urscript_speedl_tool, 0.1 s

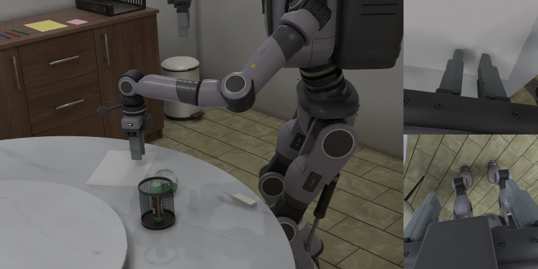R -70 454 1825, 0 100 0, 3 0 100, 94. L -205 730 1521, 0 100 0, 17 0 99, 24. Camera 762, -1 41 91, 100 4 0

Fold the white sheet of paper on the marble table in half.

speedl(in_tool([0.000, 0.000, 0.000, 0.00, 0.00, 0.00]), a=5) # right
rq_move(0) # right
speedl(in_tool([0.087, -0.094, 0.011, -0.03, -0.03, 0.02]), a=5) # left
rq_move(83) # left
